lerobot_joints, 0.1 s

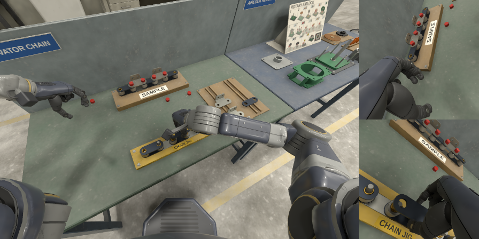R joints 30 62 -90 116 34 -80 55, 411 0 929, 0 1 -100, 89 46 0, 19, tips 15 22 124, 15 69 125, 7 45 63, -10 43 56, -22 42 51. L joints 92 88 -78 103 100 -66 -15, 433 369 1042, 0 0 -100, -90 43 0, 49, tips 15 -15 124, 24 -79 126, 6 -79 126, -10 -40 66, -21 -39 60. Torso joints 584. Base. Head 0 54. Camera 106 2 1435, 58 0 -81, 0 -100 0
{"right_j1.pos": 30.2, "right_j2.pos": 62.0, "right_j3.pos": -89.6, "right_j4.pos": 116.3, "right_j5.pos": 34.4, "right_j6.pos": -80.1, "right_j7.pos": 55.5, "right_grip.pos": 20, "right_thumb_x.pos": 15.2, "right_thumb_y.pos": 22.4, "right_thumb_z.pos": 124.2, "right_index_x.pos": 15.1, "right_index_y.pos": 68.9, "right_index_z.pos": 125.3, "right_middle_x.pos": 6.6, "right_middle_y.pos": 44.8, "right_middle_z.pos": 62.7, "right_ring_x.pos": -10.4, "right_ring_y.pos": 42.8, "right_ring_z.pos": 56.2, "right_little_x.pos": -21.9, "right_little_y.pos": 41.7, "right_little_z.pos": 50.7, "left_j1.pos": 91.8, "left_j2.pos": 87.7, "left_j3.pos": -78.3, "left_j4.pos": 103.4, "left_j5.pos": 99.9, "left_j6.pos": -66.0, "left_j7.pos": -15.2, "left_grip.pos": 51, "left_thumb_x.pos": 14.8, "left_thumb_y.pos": -14.9, "left_thumb_z.pos": 124.4, "left_index_x.pos": 23.9, "left_index_y.pos": -78.6, "left_index_z.pos": 125.5, "left_middle_x.pos": 6.3, "left_middle_y.pos": -78.7, "left_middle_z.pos": 125.7, "left_ring_x.pos": -9.9, "left_ring_y.pos": -40.3, "left_ring_z.pos": 65.9, "left_little_x.pos": -21.3, "left_little_y.pos": -38.6, "left_little_z.pos": 59.8, "t1.pos": 584.3, "forward.pos": 0.0, "left.pos": 0.0, "turn_left.pos": 0.0, "pan.pos": 0.0, "tilt.pos": 54.3}

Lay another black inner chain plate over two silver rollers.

{"right_j1.pos": 31.7, "right_j2.pos": 61.3, "right_j3.pos": -90.7, "right_j4.pos": 116.7, "right_j5.pos": 33.8, "right_j6.pos": -78.3, "right_j7.pos": 54.6, "right_grip.pos": 4, "right_thumb_x.pos": 15.5, "right_thumb_y.pos": 30.6, "right_thumb_z.pos": 122.5, "right_index_x.pos": 16.1, "right_index_y.pos": 60.7, "right_index_z.pos": 123.5, "right_middle_x.pos": 6.6, "right_middle_y.pos": 44.6, "right_middle_z.pos": 63.2, "right_ring_x.pos": -10.7, "right_ring_y.pos": 43.2, "right_ring_z.pos": 56.1, "right_little_x.pos": -21.4, "right_little_y.pos": 41.5, "right_little_z.pos": 51.2, "left_j1.pos": 91.8, "left_j2.pos": 87.7, "left_j3.pos": -78.3, "left_j4.pos": 103.4, "left_j5.pos": 99.9, "left_j6.pos": -66.0, "left_j7.pos": -15.2, "left_grip.pos": 51, "left_thumb_x.pos": 14.9, "left_thumb_y.pos": -14.5, "left_thumb_z.pos": 124.4, "left_index_x.pos": 23.9, "left_index_y.pos": -78.7, "left_index_z.pos": 125.5, "left_middle_x.pos": 6.2, "left_middle_y.pos": -78.8, "left_middle_z.pos": 125.7, "left_ring_x.pos": -10.0, "left_ring_y.pos": -40.7, "left_ring_z.pos": 65.7, "left_little_x.pos": -20.9, "left_little_y.pos": -39.1, "left_little_z.pos": 59.5, "t1.pos": 584.3, "forward.pos": 0.0, "left.pos": 0.0, "turn_left.pos": 0.0, "pan.pos": 0.0, "tilt.pos": 54.3}
